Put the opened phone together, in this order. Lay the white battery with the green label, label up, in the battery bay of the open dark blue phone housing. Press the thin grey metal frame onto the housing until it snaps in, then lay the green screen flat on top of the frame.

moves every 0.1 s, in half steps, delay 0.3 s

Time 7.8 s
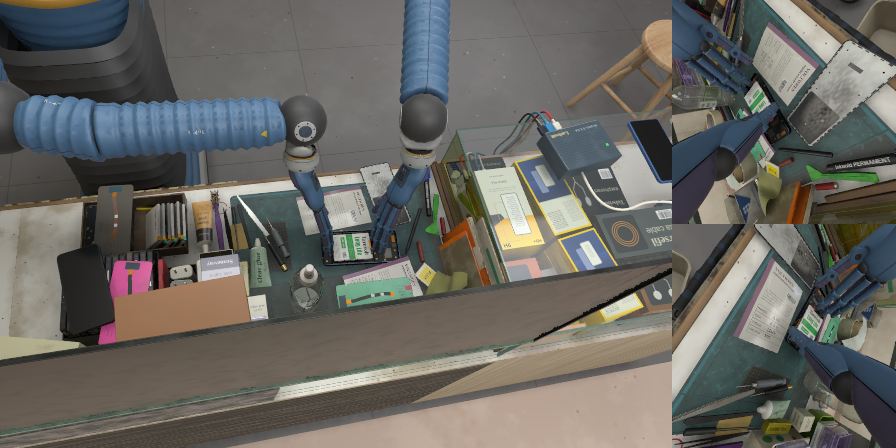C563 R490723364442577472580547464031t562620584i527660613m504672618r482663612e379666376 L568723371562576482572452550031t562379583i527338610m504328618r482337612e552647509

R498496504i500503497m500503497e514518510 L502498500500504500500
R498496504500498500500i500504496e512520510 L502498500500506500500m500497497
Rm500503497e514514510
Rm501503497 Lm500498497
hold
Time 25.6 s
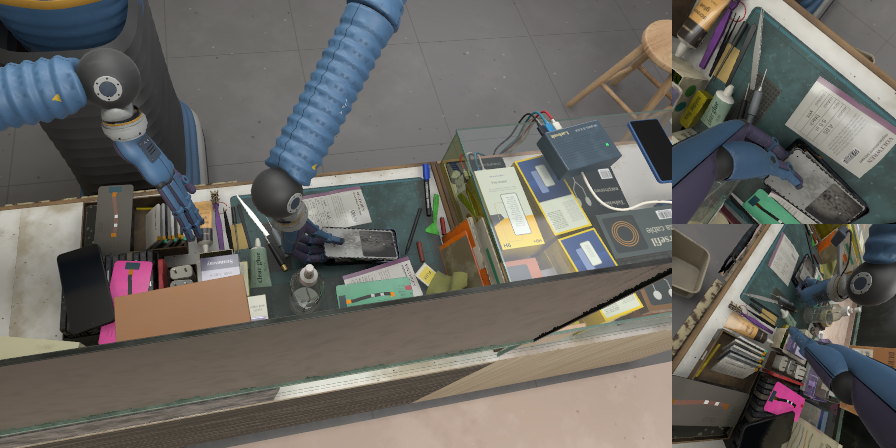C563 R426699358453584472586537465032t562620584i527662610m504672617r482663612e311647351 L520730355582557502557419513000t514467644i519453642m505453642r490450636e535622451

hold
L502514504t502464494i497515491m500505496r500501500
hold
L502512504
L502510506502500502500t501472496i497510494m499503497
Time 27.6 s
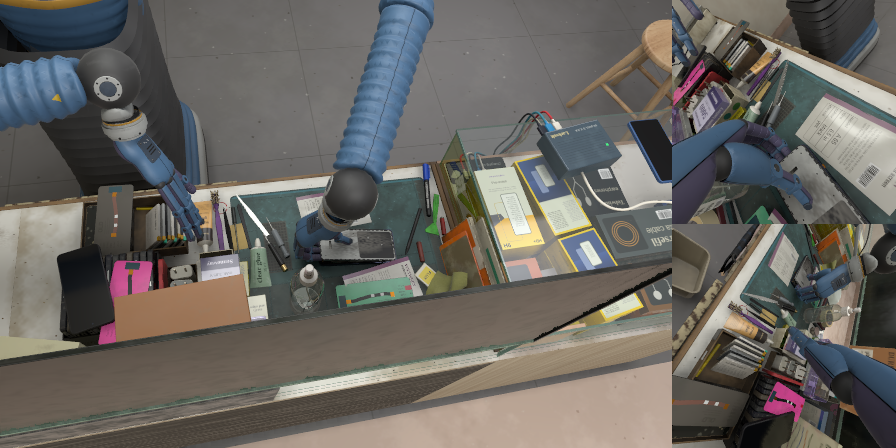C563 R427699358453584472586537465032t562620584i527662610m504672617r482663612e311647351 L519732355537593504593463508047t515493644i522429641m506431641r490428637e544636465

L498500502496500526500t500497500
L498502502498500524500t500499500i500501500m500501500
L498502500498500522500t500491501i499506498m500503499r500502499
L496504500498500518500t501473502i498515496m500508498r500505498
L494504502498500514500t502453499i498525492m500512496r500508498
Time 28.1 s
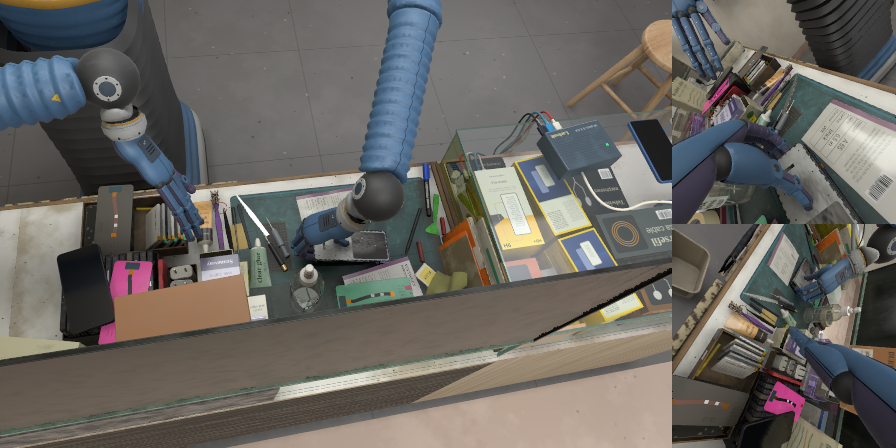C563 R426699358453584472586537465032t562620584i527662610m504672617r482663612e311647351 L517732355514599501599486509053t515493644i523425643m506424643r490425638e546640468

Lt503437494i497532488m500517493r500509497
L496508504500500510500t503439495i497530489m500515494
Lt504448496i497526490m500513494r500507498
Lt504462498i498521492m500510495r500505499
Lt504471500i498517494m500508496r500504499
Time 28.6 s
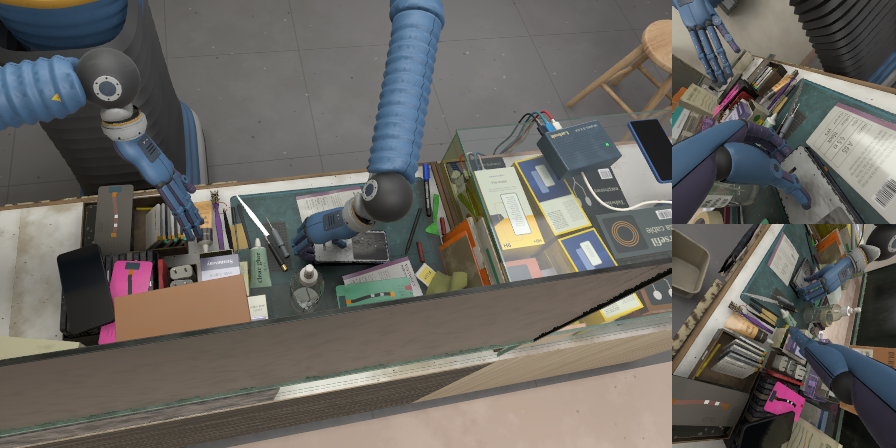C563 R426699358453584472586537465032t562620584i527662610m504672617r482663612e311647351 L516731354508600500599492510044t513487644i523429643m506428643r490425637e547642469

Lt503480502i499513496m500505497r500503500
L498510504500502514500t503485502i499511497m500504497
L494504502502504502500t503490502i499507498m500502498r500501500
L490498498502504490500t502501501i500500499m500499499r500498500
L488496498502504494500t502508499i500495499m500496499r500496500
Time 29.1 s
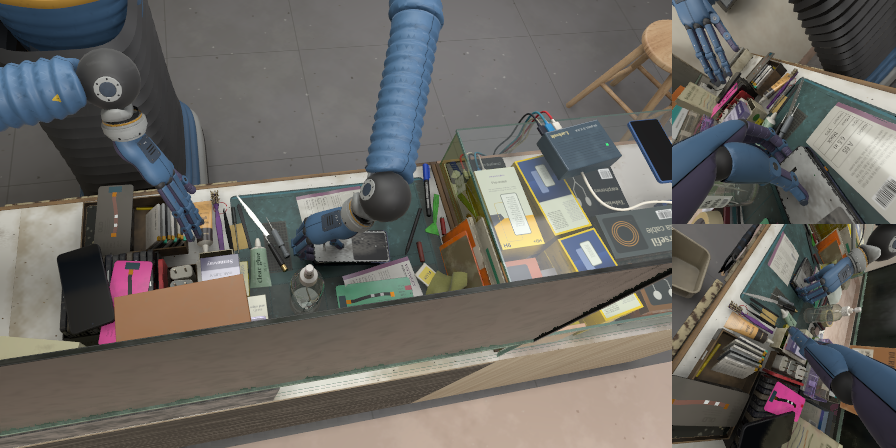C563 R426699358453584472586537465032t562620584i527662610m504672617r482663612e311647351 L516732354509600500599491510044t512486644i523428643m506427643r490425638e546642469

R496496502 L490496500500502504500t501509498i500494499
L494498502500500510500t501508499i500495500
L494498502500500512500t500503500i500498500
L494500502498500512500
L496500502498500512500
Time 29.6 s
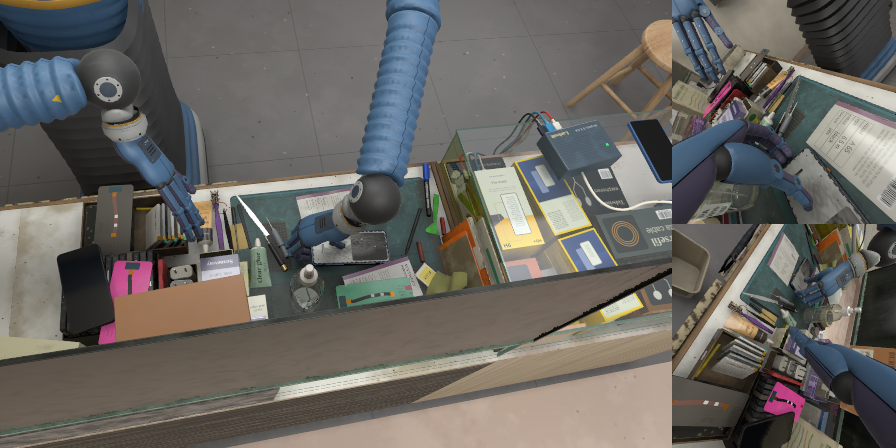C563 R427699358453584472586537465032t562620584i527662610m504672617r482663612e311647351 L515732353514599501599486507055t515493644i523423642m506423642r489422638e546640466

L498498502500500510500
L498496502500500506500
hold
hold
L516488504500502502500
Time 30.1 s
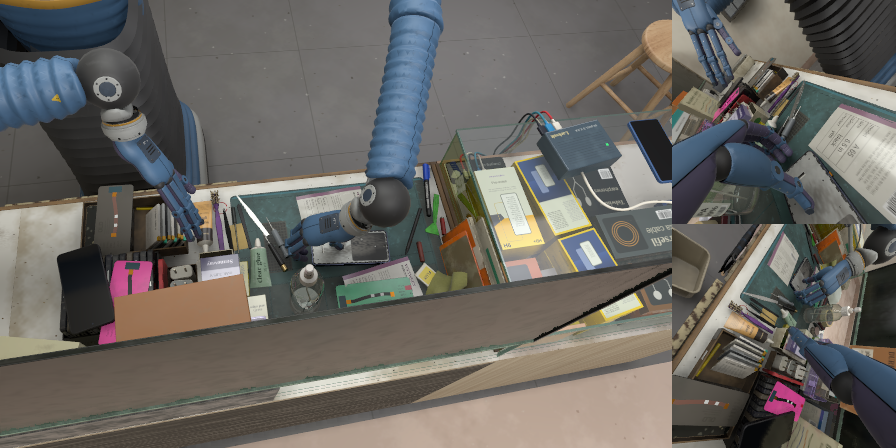C563 R426699358453584472586537465032t562620584i527662610m504672617r482663612e311647351 L514733353504600501600496507059t515496644i523422642m506422642r489421638e546643467

L536482506
L546486508
L548494508498500500500
L546500508
L542506508500502502500
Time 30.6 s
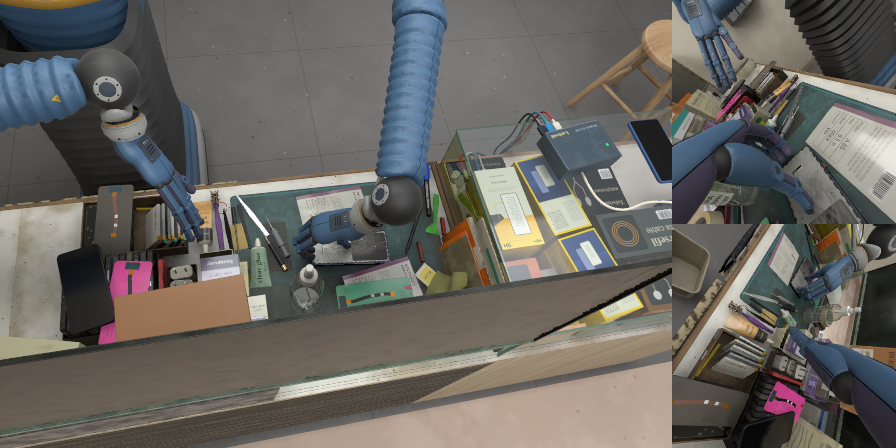C563 R426699358453584472586537465032t562620584i527662610m504672617r482663612e311647351 L519731354502600501600498506059t515496644i523422642m506422642r489421638e547643468

L526510506
L508512502e496500486
L498508500e494492484
L498510502e494492482
L498516502e494498480
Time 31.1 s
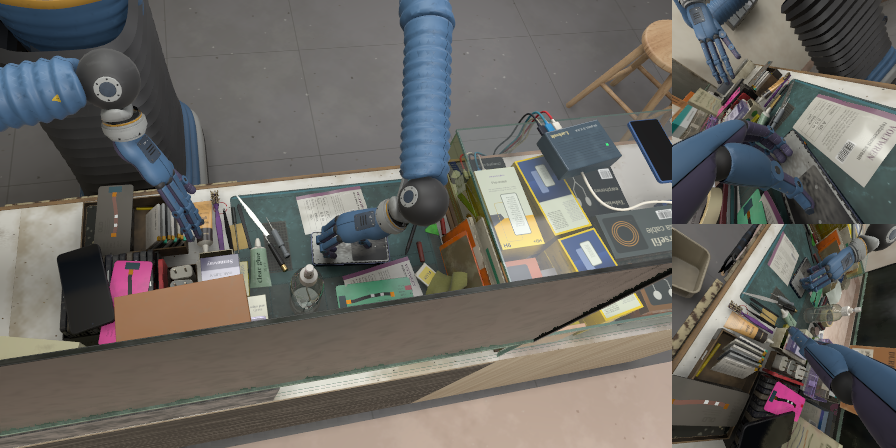C563 R426699358453584472586537465032t562620584i527662610m504672617r482663612e311647351 L529733355500600500600500506059t515496644i523422642m506422642r489421638e547645470

L500520502e496504482
L500524504t500494501i500502501m500501501
L502528504t500486502i499505500m500502500
L502530504t500478503i499510500m500504500
R500498500
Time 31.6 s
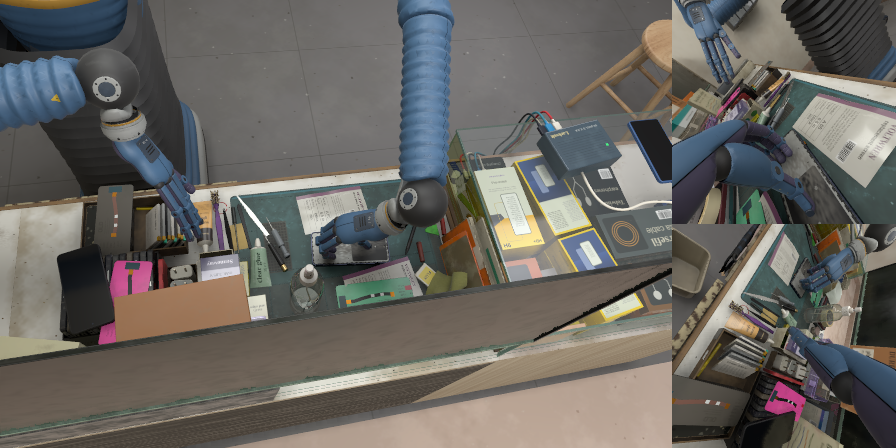C563 R426699358453584472586537465032t562620584i527662610m504672617r482663612e311648351 L529734355500600500600500505059t515497643i523423641m506423641r489421638e547643468

Lt501482503i499508500
Lt501486502i499506500m499500500
Lt501490502i499505501m500498501
Lt500493501i500503501
L500526504t500495501i500502501m500497501
L500508504t500496501
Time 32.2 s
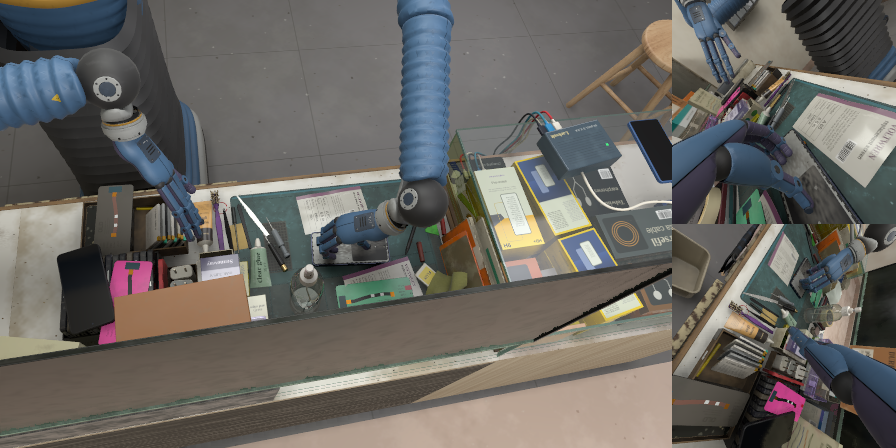C563 R426699358453584472586537465032t562620584i527662610m504672617r482663612e311648351 L529734355500600500600500506055t515495643i523423641m506426641r489421638e546643468

L500482504t500497500i500501501
L504446504t500498501
L504416504t500502500i500499501m500498501
L500432504
L498472504m500499500
hold
